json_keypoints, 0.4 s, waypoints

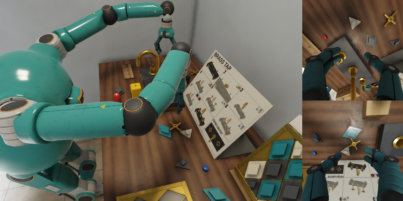R 561 -99 159, -1 0 -100, -2 100 0, 55, tips 0 -36 146, 12 36 147, -12 36 147. L 636 334 179, 0 0 -100, 82 -57 0, 57, tips 0 38 145, 12 -37 146, -12 -36 146. Base. Camera 348 -658 692, 15 74 -65, 98 -21 -2
{"right": {"points": [561.6, -98.8, 279.0, 561.5, -136.1, 159.0, 559.7, -61.3, 159.0], "thumb": [0.0, -36.3, 145.6], "index": [11.5, 35.6, 146.5], "middle": [-11.5, 35.8, 146.7]}, "left": {"points": [636.4, 334.3, 299.4, 668.0, 312.3, 179.4, 604.8, 356.6, 179.4], "thumb": [0.0, 37.7, 145.2], "index": [11.5, -36.6, 146.4], "middle": [-11.5, -36.5, 146.1]}, "base": [0.0, 0.0, 0.000]}

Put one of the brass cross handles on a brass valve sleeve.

{"right": {"points": [574.9, -89.1, 169.8, 563.2, -123.9, 49.8, 585.9, -53.9, 49.9], "thumb": [0.0, -34.8, 145.1], "index": [11.5, 34.7, 146.5], "middle": [-11.5, 34.9, 146.7]}, "left": {"points": [636.4, 334.5, 299.5, 668.3, 312.2, 179.4, 604.4, 357.0, 179.5], "thumb": [0.0, 38.0, 145.2], "index": [11.5, -36.9, 146.4], "middle": [-11.5, -36.9, 146.1]}, "base": [0.1, 0.0, 0.000]}
